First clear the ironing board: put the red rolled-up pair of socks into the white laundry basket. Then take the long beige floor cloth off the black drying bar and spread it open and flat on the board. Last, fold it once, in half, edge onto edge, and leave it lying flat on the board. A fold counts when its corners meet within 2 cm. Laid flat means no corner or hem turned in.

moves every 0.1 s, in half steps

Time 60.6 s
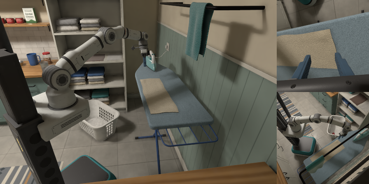C529 R513618575505594466502534594053e450551525

R491452490
R497486497499502504500
hold
R500502500
hold
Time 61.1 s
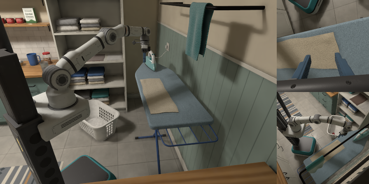C529 R512612574499594466502534594053e451551524

hold
R516540499508494500500
R533580498517490501503
R541602496521488502500
R541598496523486501504
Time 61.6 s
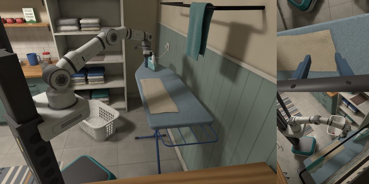C529 R517624573500597475497525597054e454552522

R537598497523486499500
R537594497523488499500
R527580498515492500500
R515560500508496500500
R503548501
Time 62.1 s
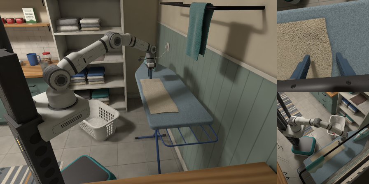C529 R525646573501599489488511599057e460557519

R500540500
R499526498
hold
hold
R499516498496500501486
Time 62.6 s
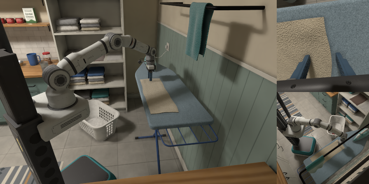C529 R525649573502600492488509599056e460558519

R499516498496500501472
R499514498
hold
hold
hold
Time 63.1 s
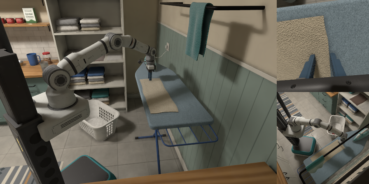C529 R525649573501600492488508599030e460558519

hold
R499512496496500501490
R499512496496500501490
R499510496496500501490
hold
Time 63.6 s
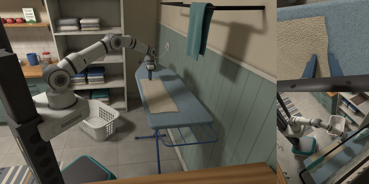C529 R525649573502600491488509599024e460559519

R500510494498500501490
hold
hold
hold
R500512494498500501491
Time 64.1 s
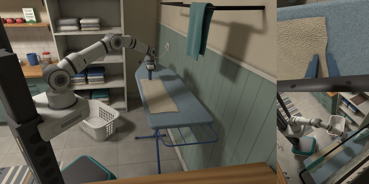C529 R525649573502600491488510599015e460559520

R500510494498500501491
R498512494499500503493
R498512494499500503493
R498514494499500503494
R498514494499500503495
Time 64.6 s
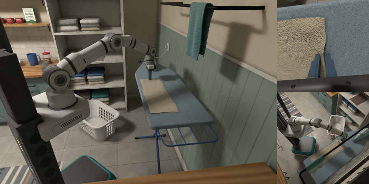C529 R525649573502600491487510599010e460558519

R498516494499502503495
R498516494499502503495
R498516494499500503495
hold
R498516494
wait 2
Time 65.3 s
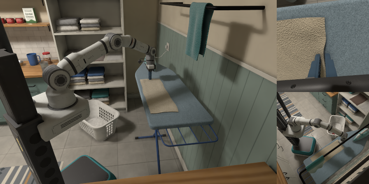C529 R525649573502600491487509599009e460559519

R499490496487502500500
R499462498477502499500
R498438494470500499500
R500422487472500498500
R502410472474500498500
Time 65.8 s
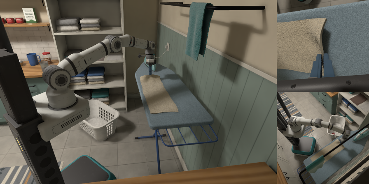C529 R525636572503596472488528595003e459563523

R505404461476500497500
R506402446474500496500
R507406435470500497500
R509414422465500496500
R511422413461500495500
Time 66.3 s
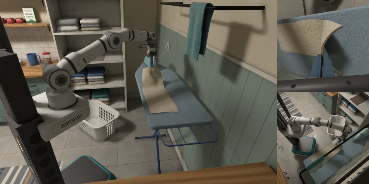C529 R527613556506586449489551585003e457557521

R511428407460500493500
R510436405463500495500
R513450400474500498500
R514464395483500499500
R513474393
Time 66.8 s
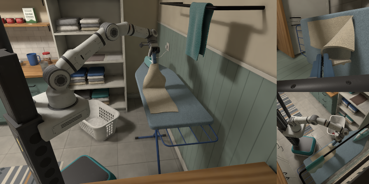C529 R530600531509571431491570571003e456543513

R513480393
R513482393
R513484400
R507488435
hold
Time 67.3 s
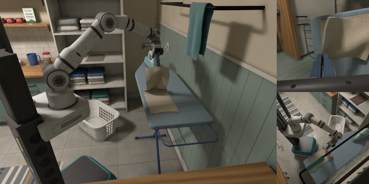C529 R533596509509571431491570571003e455528499

R500500500
hold
R499500498
hold
hold
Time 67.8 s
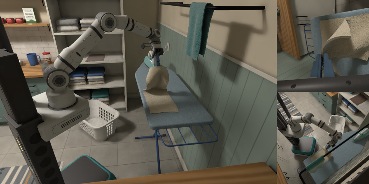C529 R533596509509571430491570571003e454528499

hold
hold
hold
hold
hold
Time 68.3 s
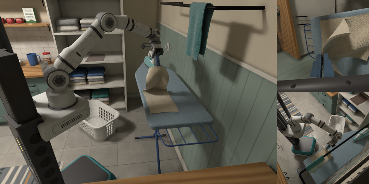C529 R533596509509571430491570571003e454528499

hold
hold
hold
hold
hold
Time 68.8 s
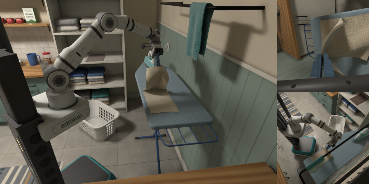C529 R533596509509571430491570571003e454528499

hold
hold
hold
R505520461
R509540420
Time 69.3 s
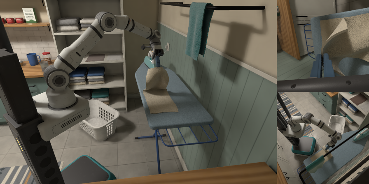C529 R533599505509571430491570570003e455527498

R513550393
R512550398
R511558407
R511566413
R511574419
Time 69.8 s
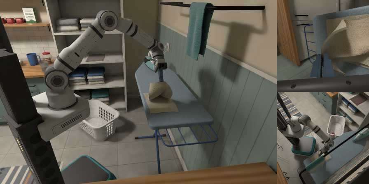C529 R536614480509571430491570571003e458525488

R509578428
R506576439
R506572450
R504566459502500499500
R504564465506500500500
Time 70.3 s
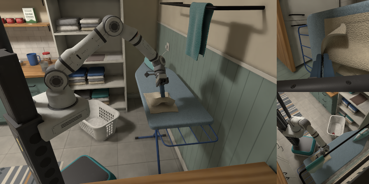C529 R538632467508572431491570571003e465530483

R503560470517500501500
R502554474533500505500
R500538481546500507500
R500520487554500506500
R500510492556500506500
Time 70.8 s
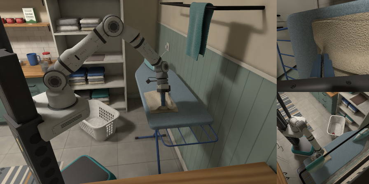C529 R538643462505591459489542590003e467529473

R503506495559500507500
R503506495559500507500
R503504495559502507500
R500504494559500507500
R501506496559500507500
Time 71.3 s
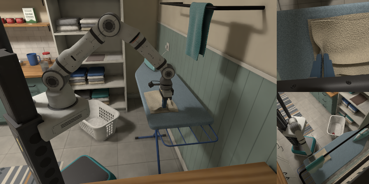C529 R539643460499600507488493599003e467526457

R501506496559500507500
R501506497559500509500
R499508498559500509500
R499508498559500509500
R499506498559500507500
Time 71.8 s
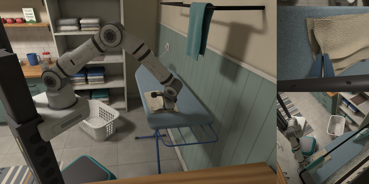C529 R539644458494584554490446583003e472534441

R499506498556498506500
R500504500537498505500
hold
R499498503503500501500
hold
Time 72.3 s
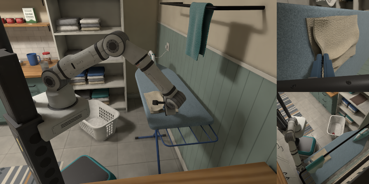C529 R539645458491571570491429570003e476542434

hold
hold
hold
R497502503
hold
hold
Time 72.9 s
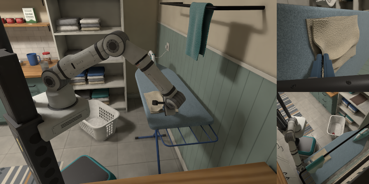C529 R539645458491571570491429570003e476542434

hold
hold
R500500500500500500516
hold
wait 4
R501498496
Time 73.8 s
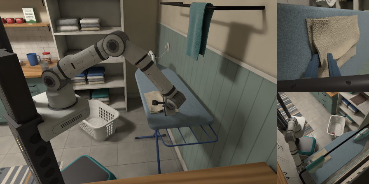C529 R539645458491571570491429570019e476542434

R502494479
R506490458
R507482448496500499500
R505468455489500499503
R499438475474500496500
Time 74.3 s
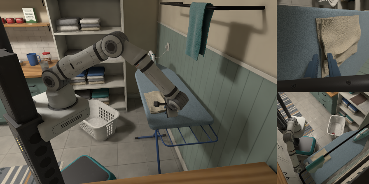C529 R540641449492573568491431572019e475541430

R491414497458500494528
R476408524448500493500
R461420543446500496540
R453428557446500496533
R449428560446498494540
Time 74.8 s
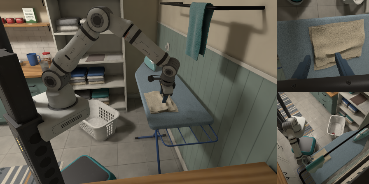C529 R533621455496594533489467594058e458517446

R448428562446498494540
R451432557450500494532
R468456537467500495500
hold
R499500498
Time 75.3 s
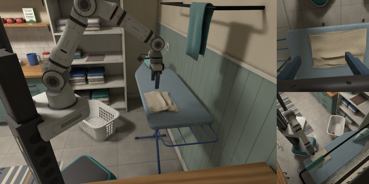C529 R524608466501600500488500599099e442505459

hold
hold
R513522509501536502491
R529544514501574502481
R539558519500594500500
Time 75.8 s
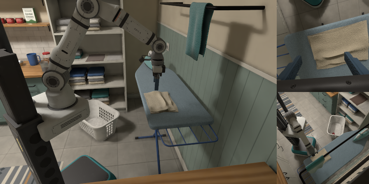C529 R527612467500600500511500599090e446508460

R539556517500594500481
R536554516500594500500
R536556516500594500490
R537556518497594499500
R535554518497592499492
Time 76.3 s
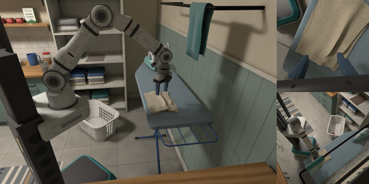C529 R536626472500600500580500560062e458517463

R533552517500584500500
R529552514502572499500
R517548507499544498500
R507544502499520498500
R500540500
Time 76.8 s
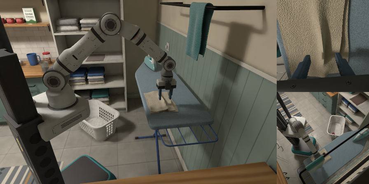C529 R542639475500600500599500513054e467526465

R500540500
R500540500
R498538501
R500526500
hold
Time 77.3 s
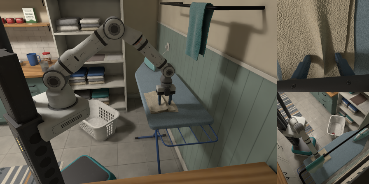C529 R542648475501600500599499513055e470531465

hold
R500504500
hold
R500504500500500500510
hold
R500502500
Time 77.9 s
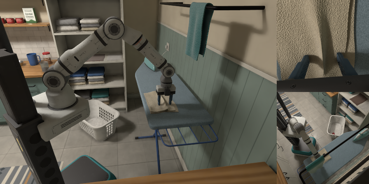C529 R542648475501600500599499513064e470531465

hold
R499502498501500502512
R501504497
R503504495500500500513
R503502495
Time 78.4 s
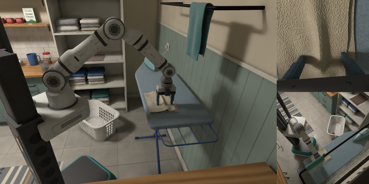C529 R542648475500600500599500513084e470531465

R503502495
R503502495
R503504495
hold
hold
hold
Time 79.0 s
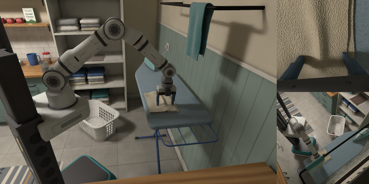C529 R543648474500600500599499513086e471531465

R501472497
R498442501500500500505
R491422518
R478420538500498500511
R470422558
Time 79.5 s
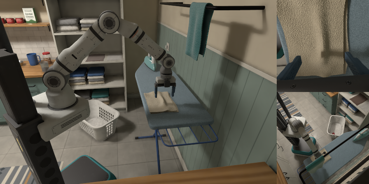C529 R540633479501600500599499513097e465524466

R466424565498500501507
R462424568
R462424568500500500506
R464424568
R465428563
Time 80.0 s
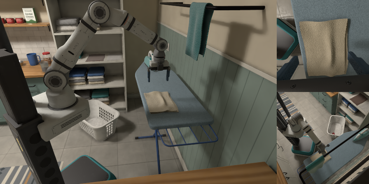C529 R531614496501600500599499513110e452514472

R478454543501500502500
R491482518
hold
hold
hold
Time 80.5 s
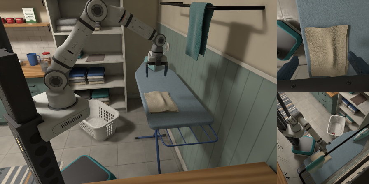C529 R529610500500600500599500513110e449512474

hold
hold
R501500497
hold
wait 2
R514530485500500500483
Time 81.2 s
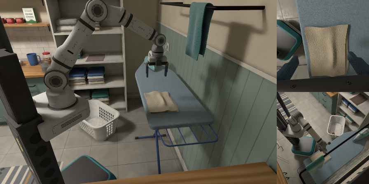C529 R529610499500600500599500513110e449512473

R527562471500500500465
R534582460
R534580460501500502460
R532578461501500502464
R532578463500500500467
